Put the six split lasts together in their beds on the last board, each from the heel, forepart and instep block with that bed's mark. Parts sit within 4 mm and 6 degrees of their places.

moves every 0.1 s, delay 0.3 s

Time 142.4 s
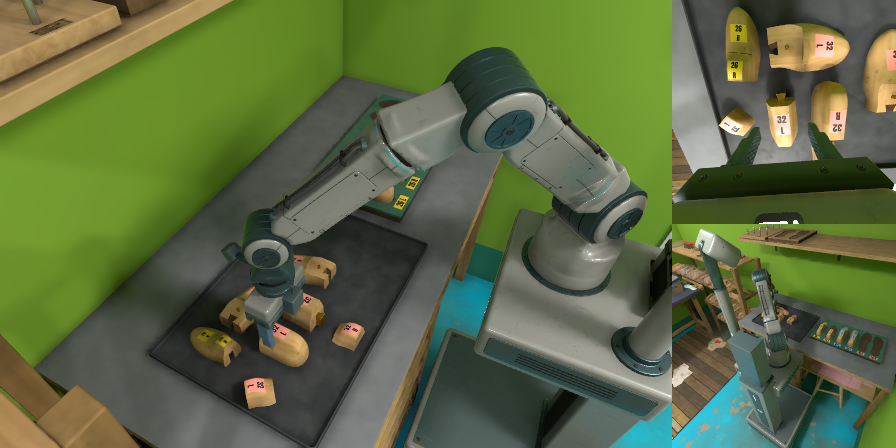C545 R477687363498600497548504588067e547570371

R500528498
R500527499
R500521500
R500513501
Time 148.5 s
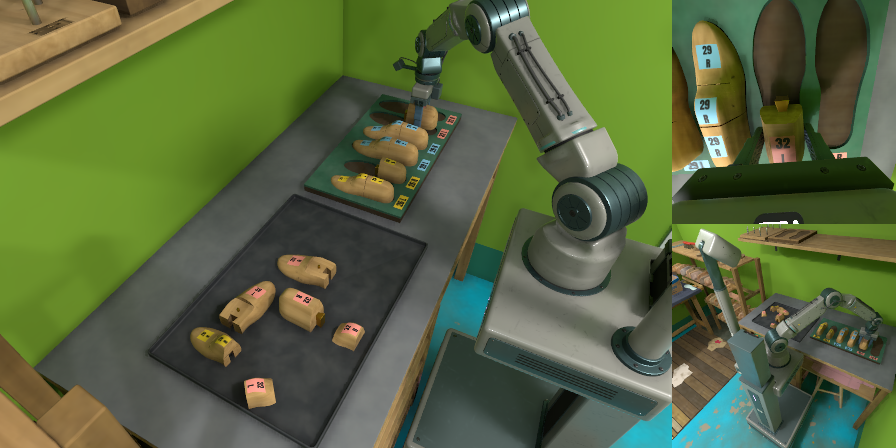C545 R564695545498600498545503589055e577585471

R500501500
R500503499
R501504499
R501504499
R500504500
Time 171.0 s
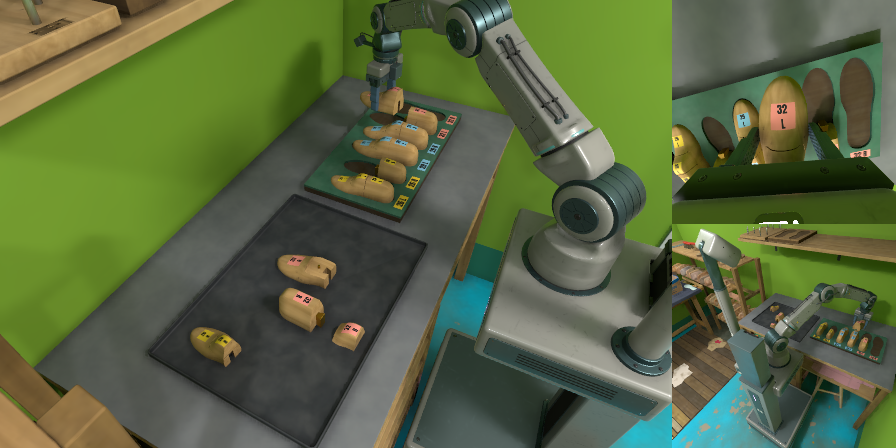C545 R536676542498600498559503581069e567585465

R503524505
R501517500
R499510499
R499506499
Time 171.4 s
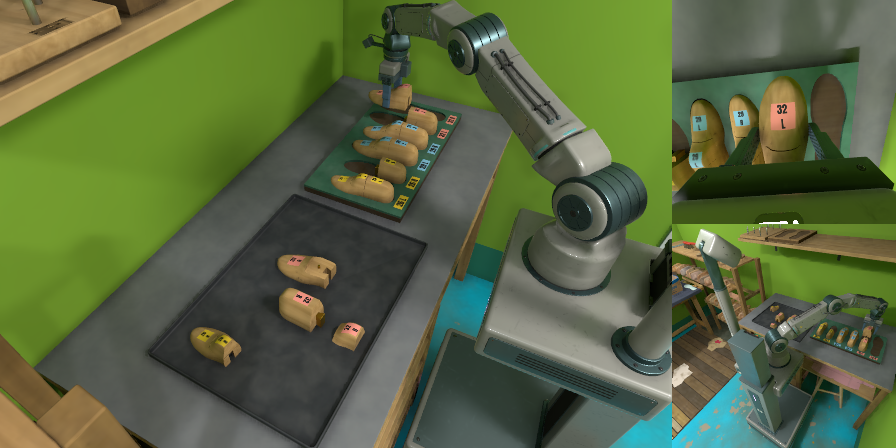C545 R543685555498600497548503588069e572600476

hold
hold
hold
hold
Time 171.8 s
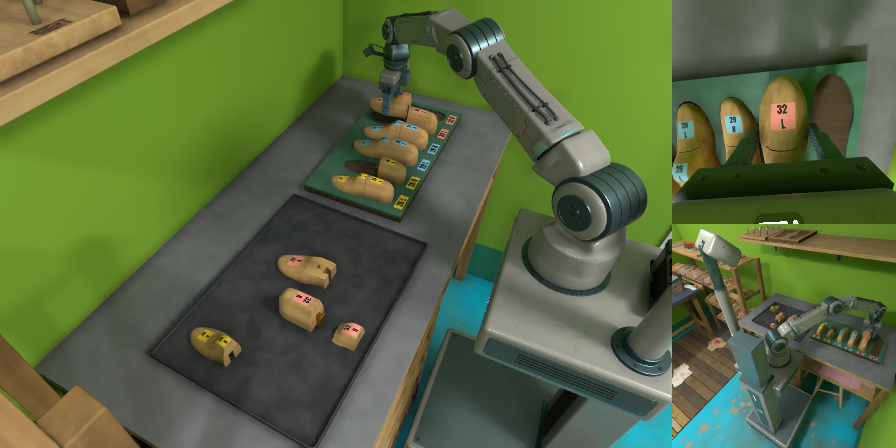C545 R543690556498600498548503588069e572602476

R501501500
R502502500
R502504501
R502503501
R502504500
R502504499
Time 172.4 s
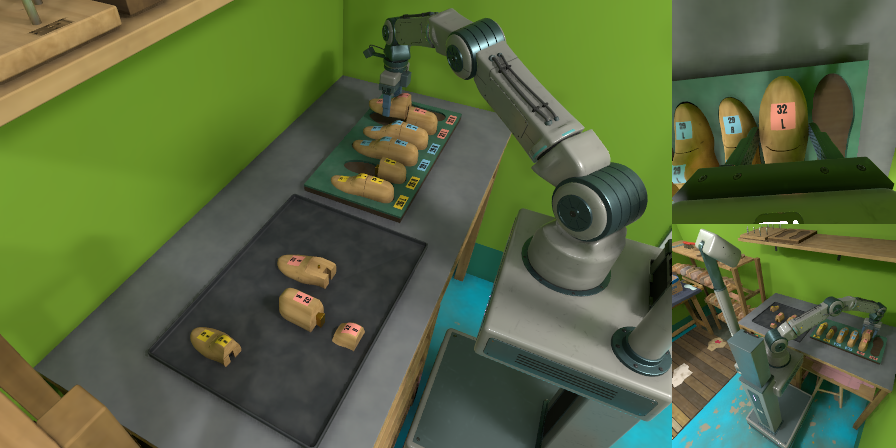C545 R543691556498600498548503588069e572602477

R501504499
R501504499
R501503499
R500503499
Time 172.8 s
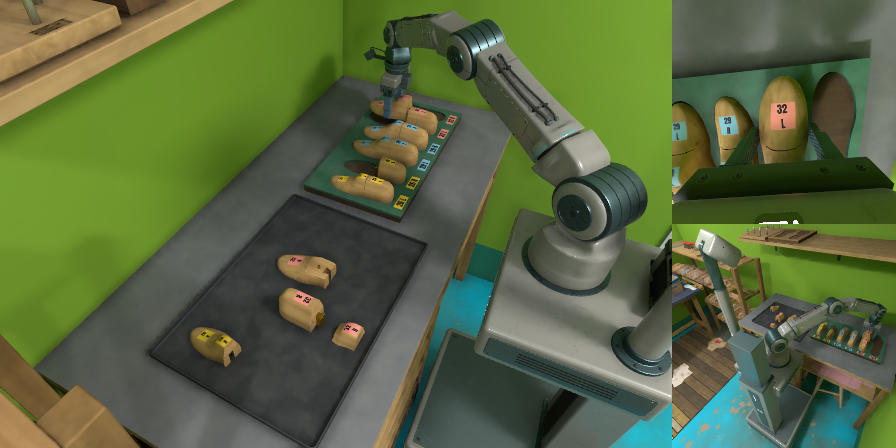C545 R544693556498600497548503588069e572602477

R500504499
R500505499
R500505500
R500505500
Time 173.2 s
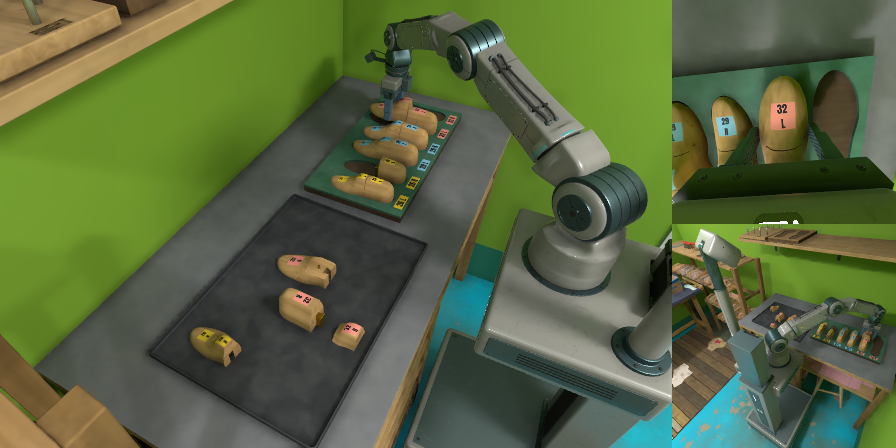C545 R544694555498600498548503588069e572603477

R500505500
R500505500
R500505500
R500505500
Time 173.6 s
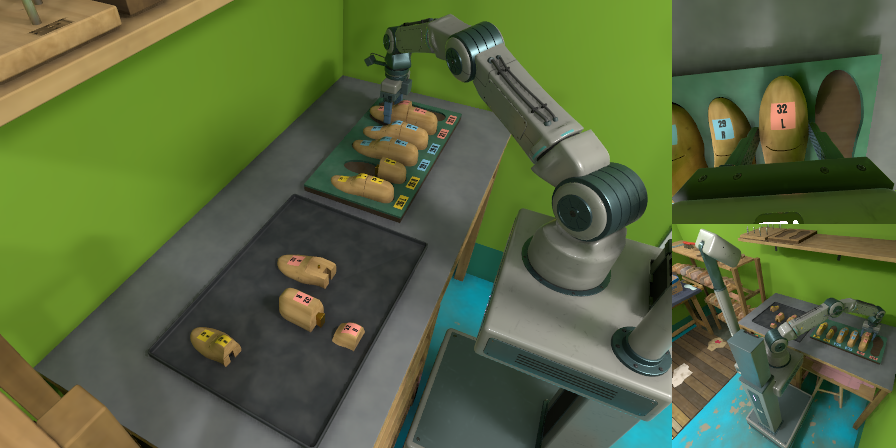C545 R544697555498600497548503588069e572604477

R500505500
R500506500
R500504500
hold
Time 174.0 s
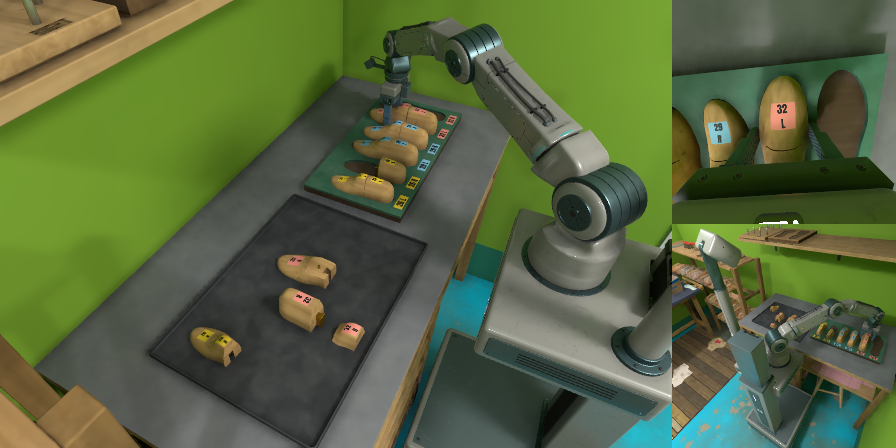C545 R544699555498600498548503588069e571605478

R500500500
hold
hold
hold
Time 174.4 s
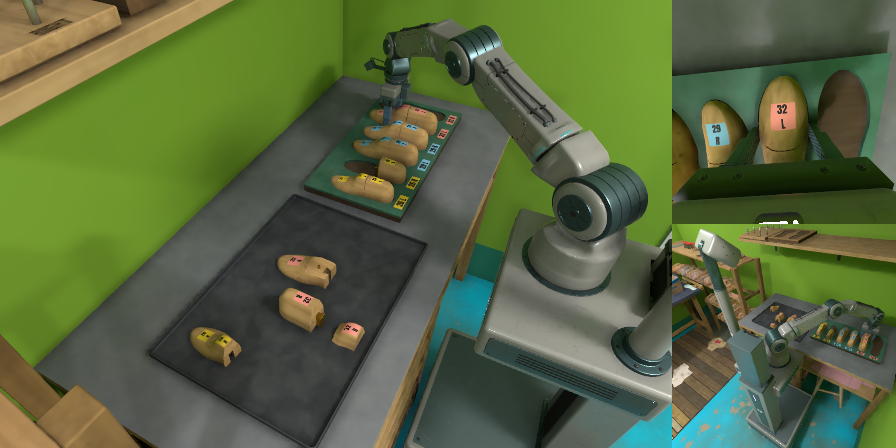C545 R544700555498600498548503588069e571606478

hold
hold
R500500499500499500514
R500500499499499500507
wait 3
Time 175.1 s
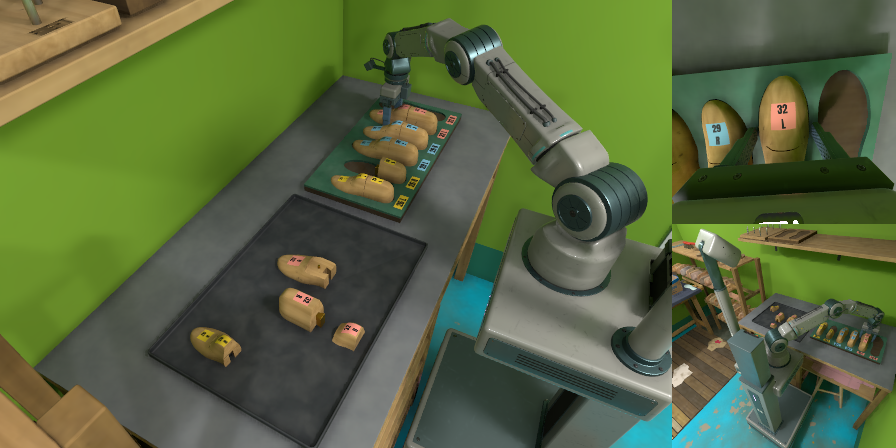C545 R544700555498600498547503588082e571606478

hold
R501493501
R500484501
R498469498
R494459491
R487458478
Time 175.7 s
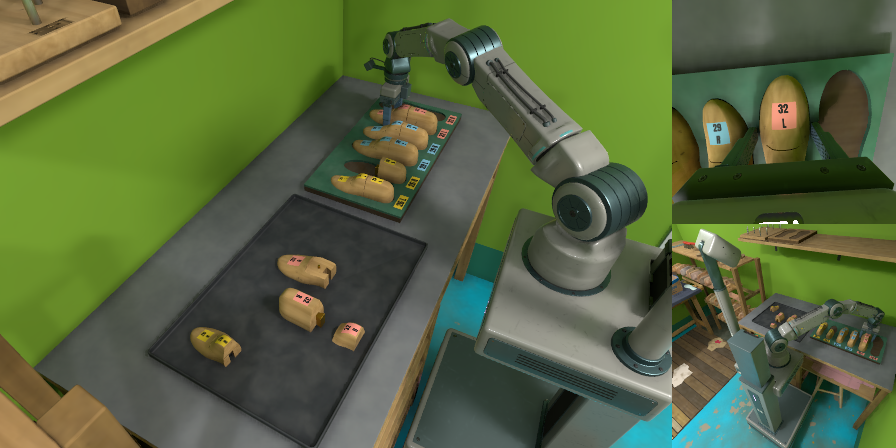C545 R544699555498600497547504588076e572606478

R480467463500501499500
R475479450
R473490443500501500500
R472498441500502500500
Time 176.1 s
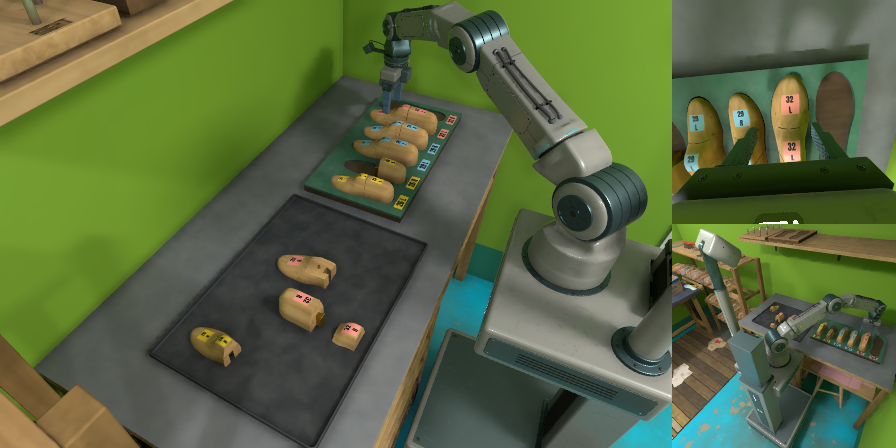C545 R542685551497600497547504588076e571595473

R470502442
R469504443499501500500
R470504443499501500500
R471503442
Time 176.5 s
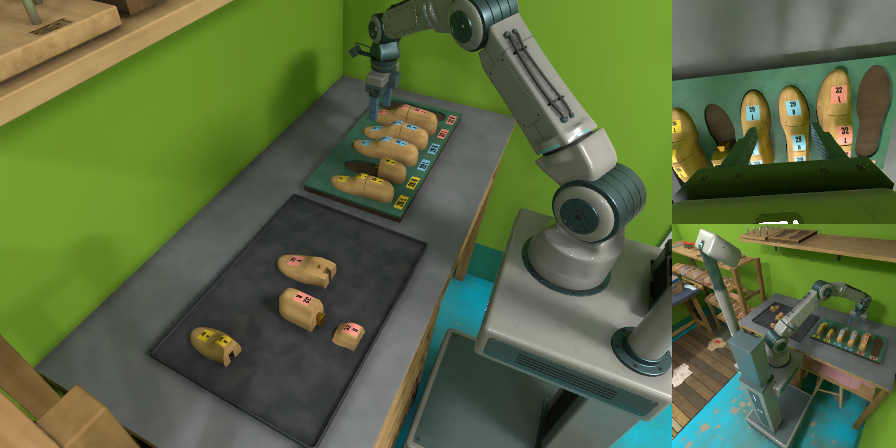C545 R531679529498600498549503587076e566578458

R469502441500501500500
R468501441500502500500e486489465
R468501442e485492466
R468501442500501500500
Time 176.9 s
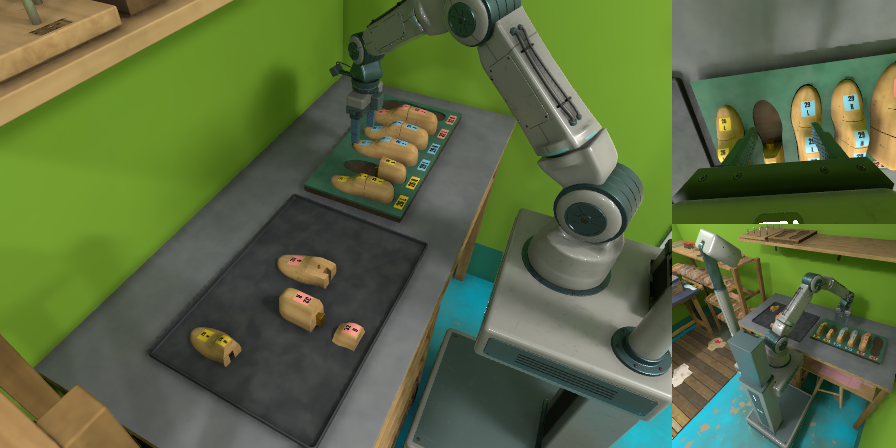C545 R518681505498600497550504586076e560570444

R469501442500501500500
R470502442500502500500
R471503441
R471504441499501500500
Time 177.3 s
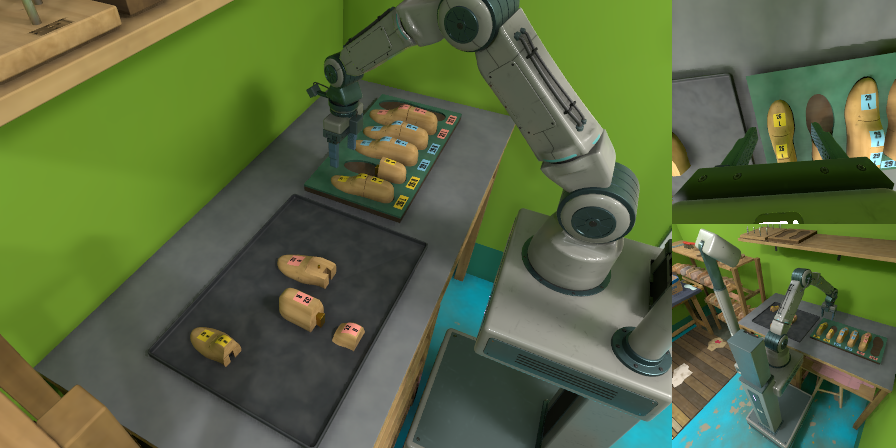C545 R505681481498600498552503585076e555566430

R471503442499501500500
R470503443
R469503443500501500500
R469504442500502500500
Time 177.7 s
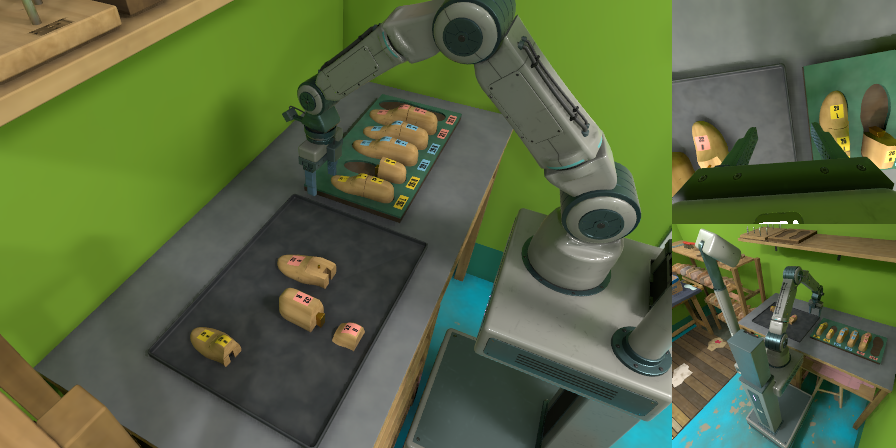C545 R492682456498600498554503584076e550565417

R469505440
R469505440500501500500
R470504441500501500500
R471503443500501501500
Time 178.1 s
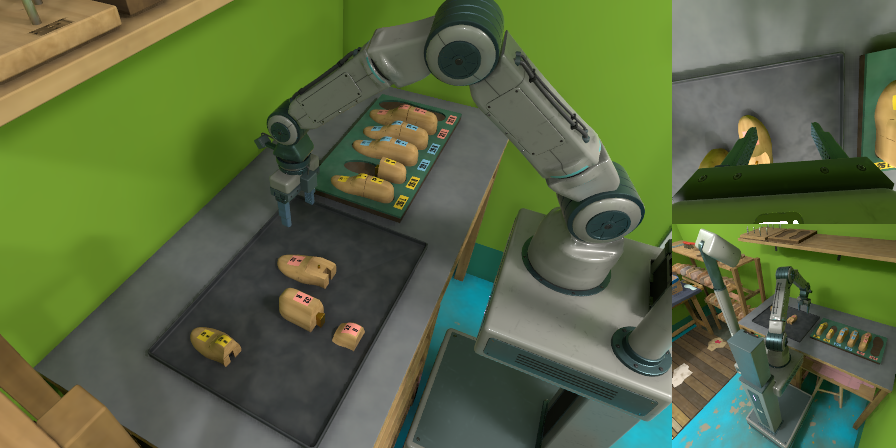C545 R479684432498600498556503583076e545568406

R471502444500501501500
R471502444500501500500e487522470
R471503443500501500500
R472503442500502500500
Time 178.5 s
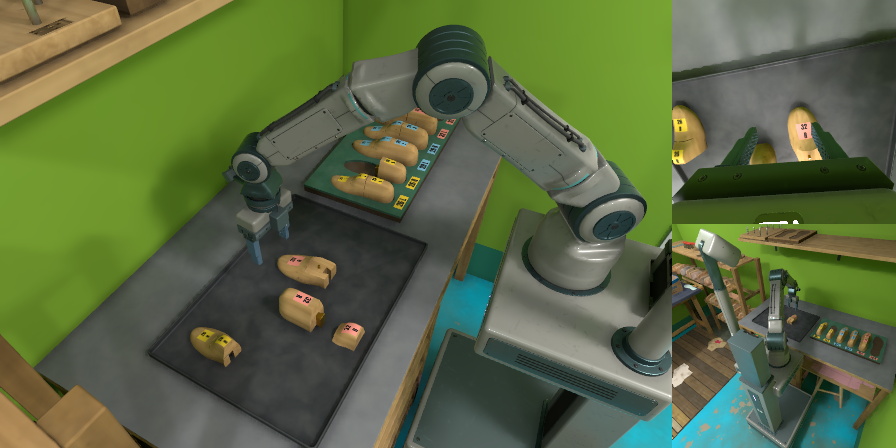C545 R466686407498600498557503582076e539574394

R473503444
R476504452499501501500
R481506462
R487506475
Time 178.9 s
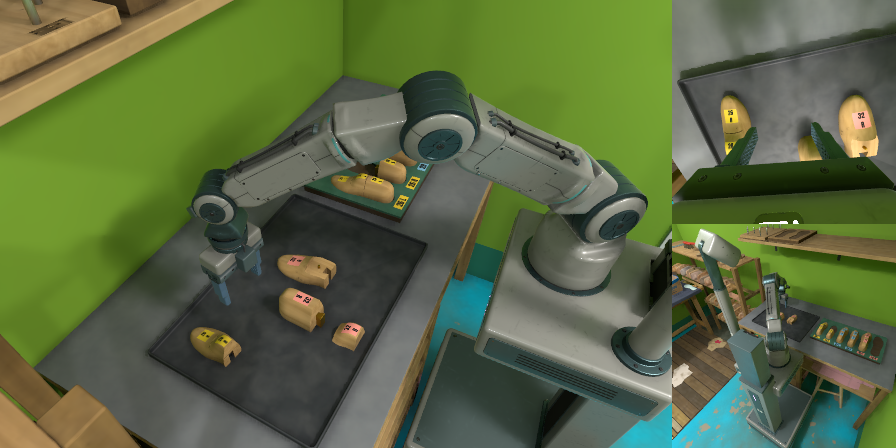C545 R454687383498600498559502581076e533584381

R492507484500500500500
R496506493
R498504497
hold
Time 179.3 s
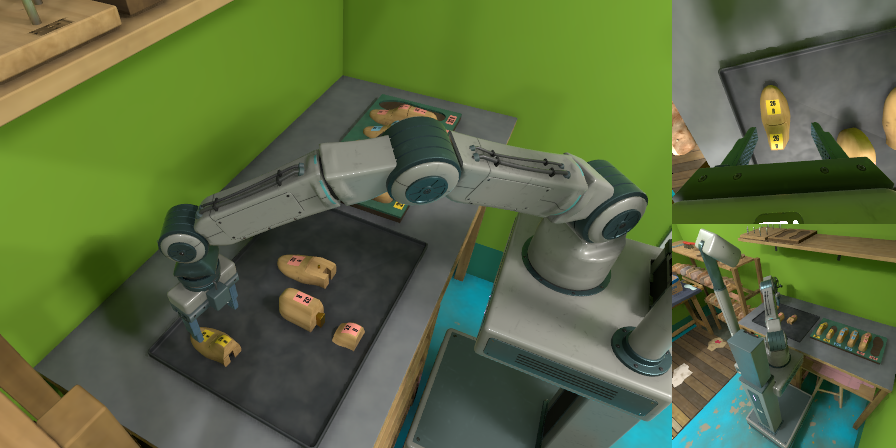C545 R446689367498600498560503580076e529596375

R500501500
hold
hold
R499507500500501500493
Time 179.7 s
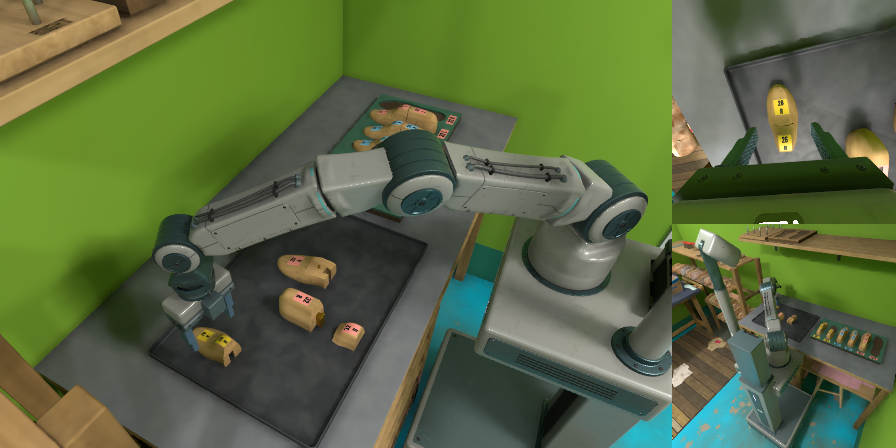C545 R445690364498600498560503580076e527599374

R499515500500501501500
R500523501
R501525501
R500521501
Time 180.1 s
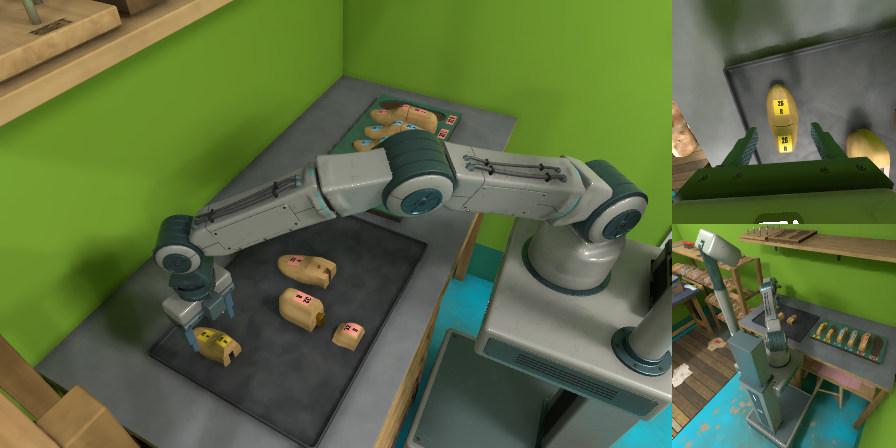C545 R444691364498600498560503580069e527600374

R500514500
R500507499
R500505499
R499504500
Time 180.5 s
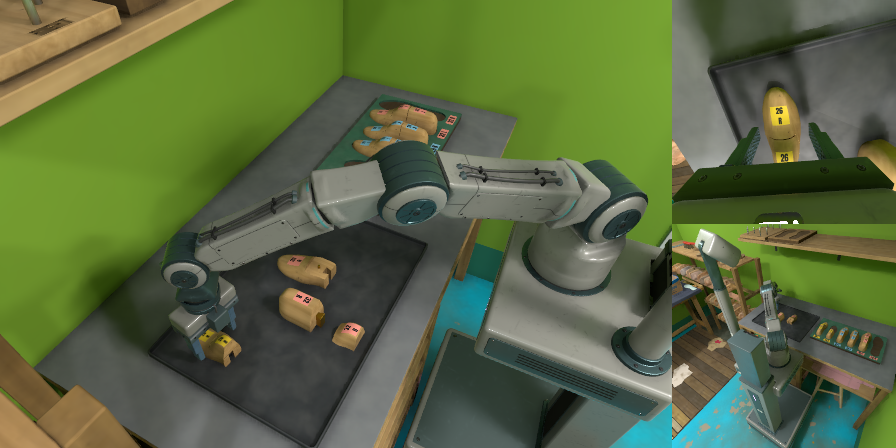C545 R444701365497600498560503580069e526604374

hold
hold
hold
R500499500500500500483
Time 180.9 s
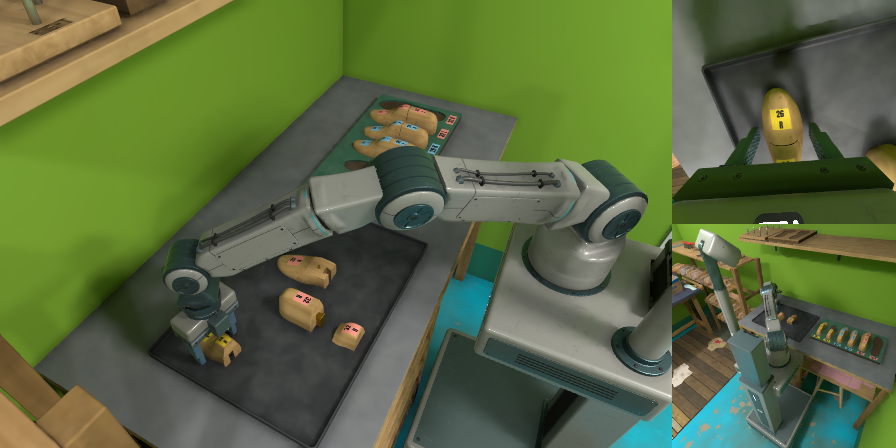C545 R444704364497600498560503580069e525606374

hold
hold
hold
R500500500500500500495
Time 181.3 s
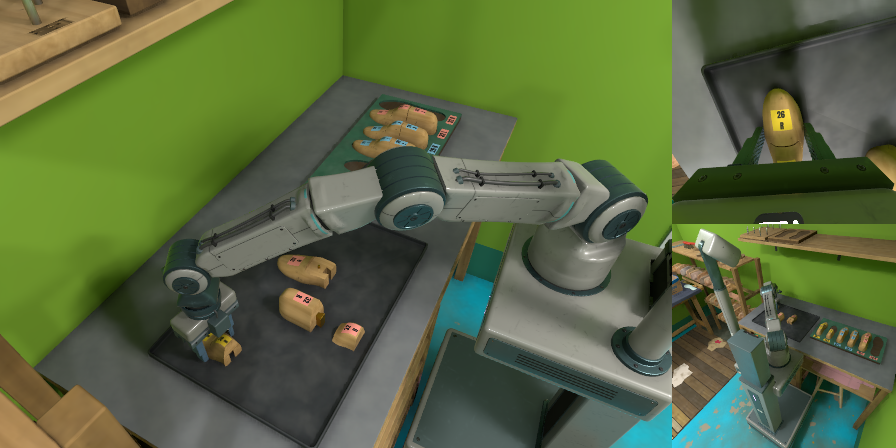C545 R444704364497600498560503580056e525606374

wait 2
R501491501
R503481504
R509471515
R515467528500499500500
R522471541500498500500
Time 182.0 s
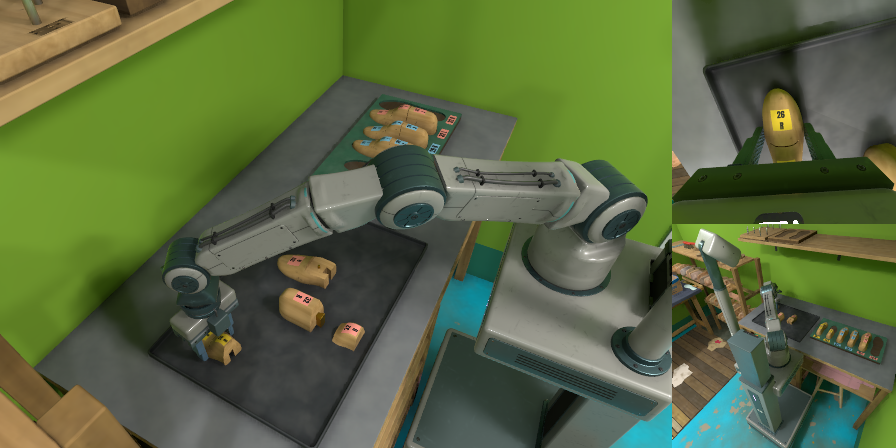C545 R444702365497600498560503580056e525605374

R529479550500498499500
R532488555500498499500
R532492557e516469523
R531495557500498500500
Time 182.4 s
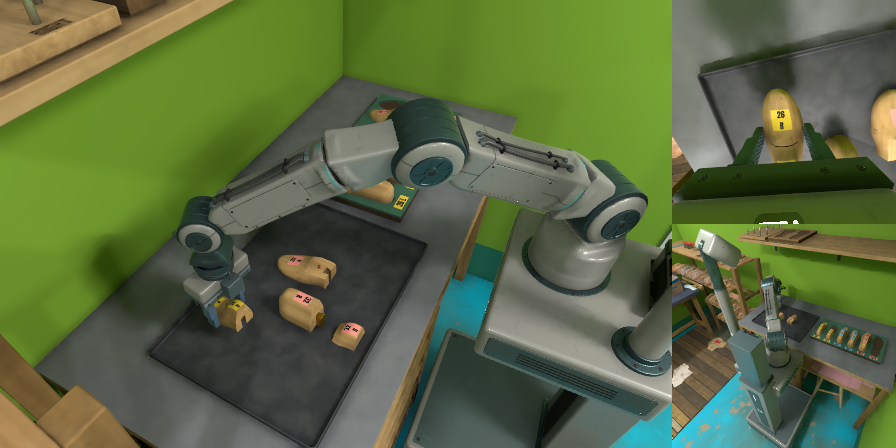C545 R451690377497600498559504581056e531590378

R532495556500498500500
R533495556500498499500
R533495556500498499500
R532496555501498500500
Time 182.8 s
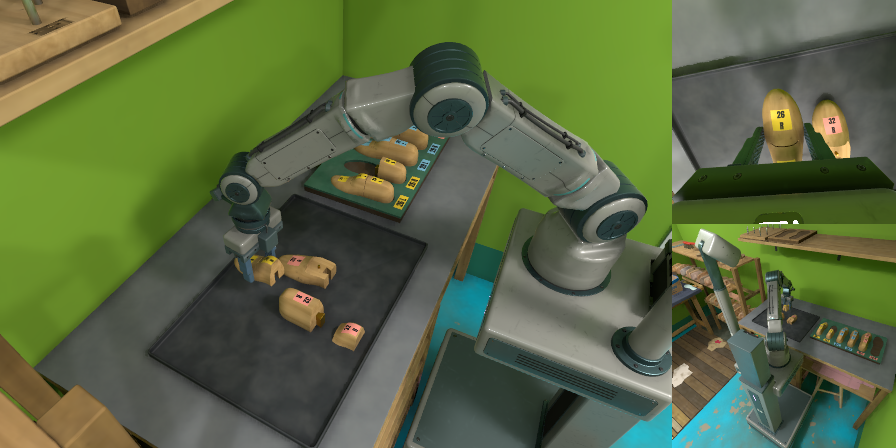C545 R465687401497600497557504582056e538576389

R532497556501498500500
R532496556
R533495556500498499500
R532494556500498500500
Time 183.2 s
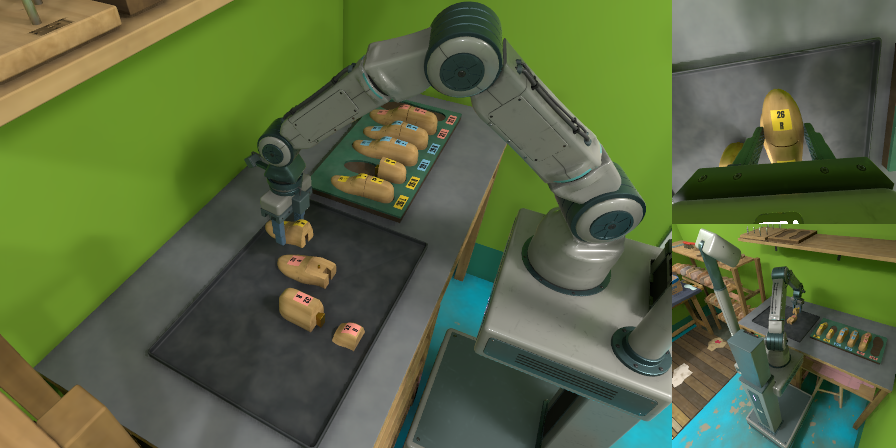C545 R479685424497600498554504584056e544568400

R532494557500498500500
R531494558500498500500
R531494557
R531494556500499500500
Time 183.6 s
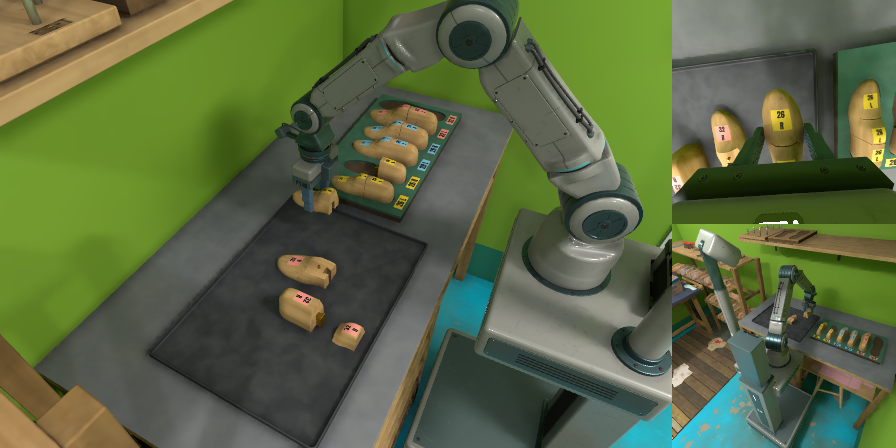C545 R492684448497600498552504585056e550563412

R531496556500498500500e510502525
R531500557
R530505555501498499500
R526513547
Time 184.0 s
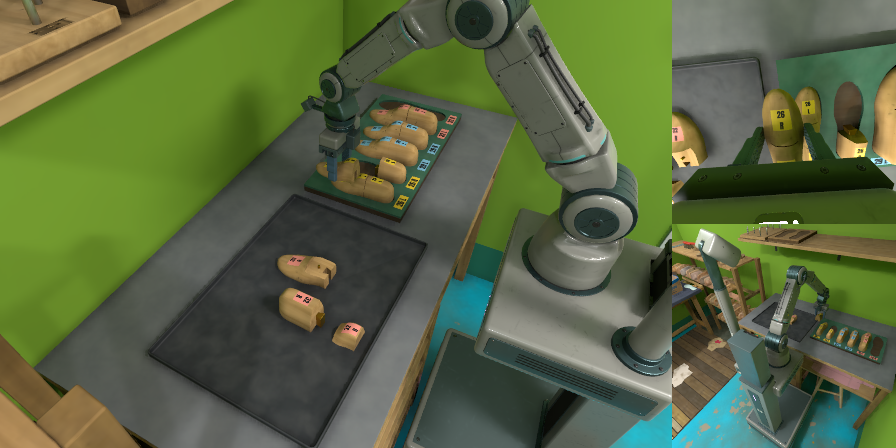C545 R505681472497600497550504587056e556562425

R520519535500499500500
R512521521
R506517510
R502512503
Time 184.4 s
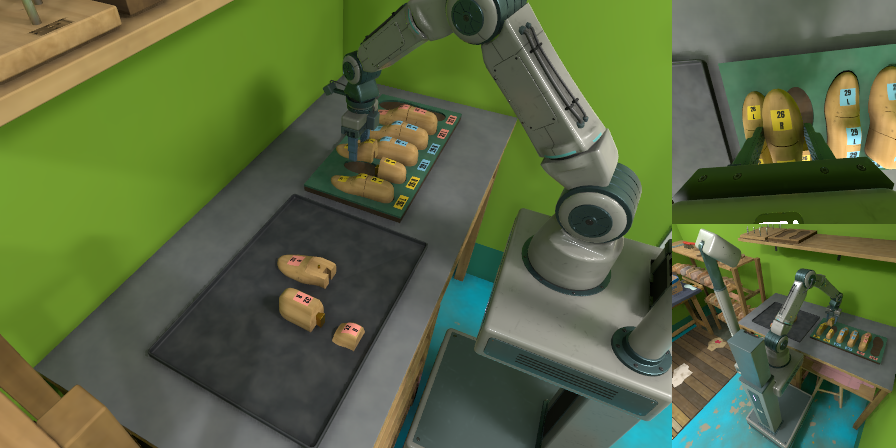C545 R517685493498600497548503588056e559566436

R501508500
R501504500
hold
hold
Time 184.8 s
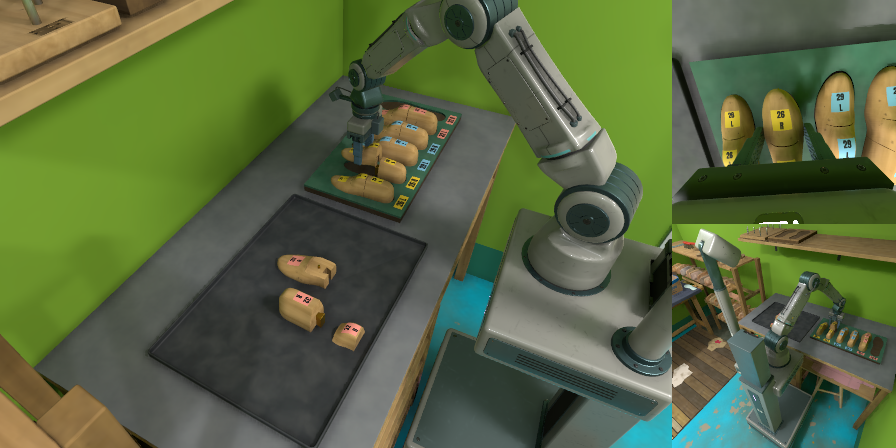C545 R520691497498600497547504588056e558570442

R500500500
R501501501500499500500
R502503501
R503504501501499500500
R504504500
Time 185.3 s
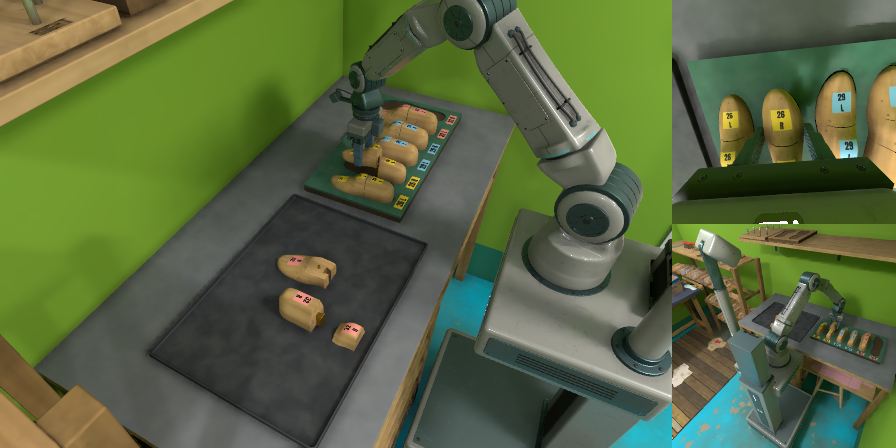C545 R520692497498600497547504588056e558570443

R503504500
R502504499
R501504499
R501503500
